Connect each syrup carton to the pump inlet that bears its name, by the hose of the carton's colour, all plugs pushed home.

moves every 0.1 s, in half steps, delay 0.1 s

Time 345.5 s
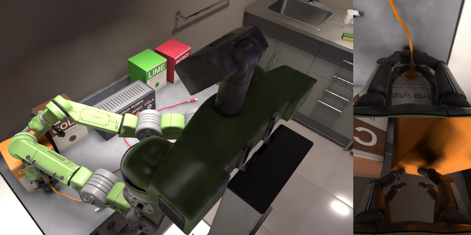C546 R362701414428568515479500402025t518478647i518519647m482522647r482478647e481677404 L379741379501600500427500431001t519508647i518490647m482487645r482513646e447690349

Ri500505501
Ri500505502
R503526503i500506502 L494496511
R504522502499500496500t501500500 L495498510t499471482m500535479
R503512500499500499500 L500498506500500500500t499480488i500529482m500526486r500472484
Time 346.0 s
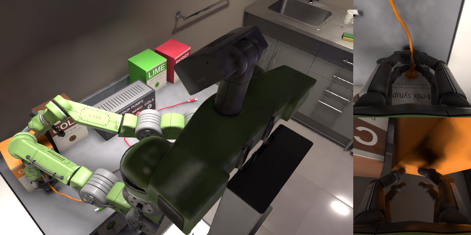C546 R362701414428568515479500402025t518479647i518520647m482522647r482478647e482677404 L379741379501600500427500432001t519508647i518490647m482487645r482513646e448690349

R504500502500500500500i500506502 L503498503t499499496i500507495m500508497r500491496
R510484505t501499500i500507501 L504498502t499512499i500490499m500493501r500507500
R517468509500502500500t500497500i500508501m500502500r500498500 L503498500t499514500i500487500m500491501r500508500
R529460517497506500500t499496500i500504499m500503500r500497500 L504498499t500513501i500486501m500490501r500508500
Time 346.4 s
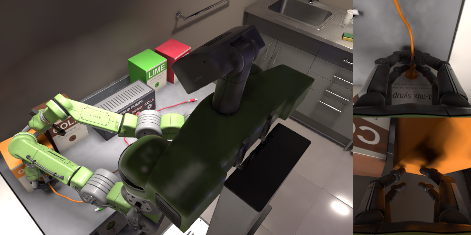C546 R362699415428568516479500402031t519479647i518525648m482522647r482478647e482677404 L379741379501600500427500432011t518515646i518487645m482484646r482517646e448690349

R541468522494512500500i500499499 Lt500505501i500493501m500495501
R551484521492522500500 Li500498500m500499500r500501500
R560500519489530499500 Lt500499500i500501500
R561510517486534499500 Lm500501500
